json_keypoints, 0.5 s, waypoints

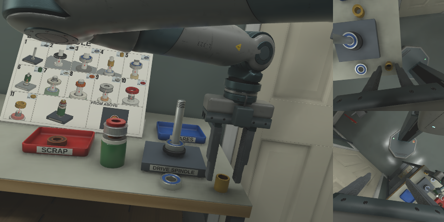R 372 -239 1244, 0 0 -100, 0 100 0, 128. L 388 141 917, 0 0 -100, -55 -84 0, 49. Base. Camera 79 562 1173, 76 -60 -26, -59 -80 13
{"right": {"points": [372.0, -239.0, 1363.9, 371.7, -312.8, 1243.8, 371.7, -164.8, 1244.0]}, "left": {"points": [387.7, 141.3, 1037.1, 368.6, 112.5, 917.1, 406.5, 170.3, 917.1]}, "base": [0.0, 0.0, 0.000]}

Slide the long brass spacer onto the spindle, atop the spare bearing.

{"right": {"points": [371.8, -238.9, 1363.9, 371.5, -312.8, 1243.8, 371.4, -164.8, 1244.0]}, "left": {"points": [388.0, 141.5, 1024.5, 369.2, 112.7, 904.5, 407.2, 170.4, 904.5]}}
